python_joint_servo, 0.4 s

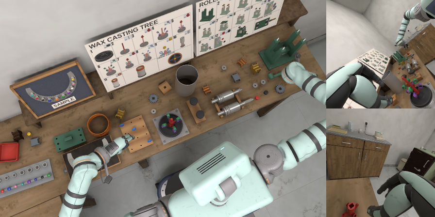R joints 82 112 -99 106 -151 99 -46, 361 -661 97, 32 -34 -88, -69 -72 2, 18, tips 13 18 104, 13 60 106, 5 37 63. L joints 12 78 21 133 142 -62 -8, 363 201 252, 14 -49 -86, -33 80 -50, 14, tips 12 -21 104, 13 -58 105, 6 -36 62. Torso joints 197. Base. Camera 139 158 1337, 26 -11 -96, -40 -92 0
right.servo_j([1.426, 1.947, -1.720, 1.845, -2.640, 1.729, -0.801])
right.gripper.move(0.018)
right.move_thumb(0.013, 0.018, 0.104)
right.move_index(0.013, 0.060, 0.106)
right.move_middle(0.005, 0.037, 0.063)
left.servo_j([0.211, 1.361, 0.371, 2.322, 2.472, -1.082, -0.144])
left.gripper.move(0.014)
left.move_thumb(0.012, -0.021, 0.104)
left.move_index(0.013, -0.058, 0.105)
left.move_middle(0.006, -0.036, 0.062)
torso.move(0.197)
base.move(0.000, 0.000, 0.000)

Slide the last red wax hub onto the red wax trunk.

right.servo_j([1.304, 1.981, -1.816, 1.811, -2.703, 1.071, -0.633])
left.servo_j([0.214, 1.362, 0.367, 2.320, 2.472, -1.082, -0.145])
left.move_thumb(0.013, -0.021, 0.104)
left.move_middle(0.006, -0.037, 0.062)
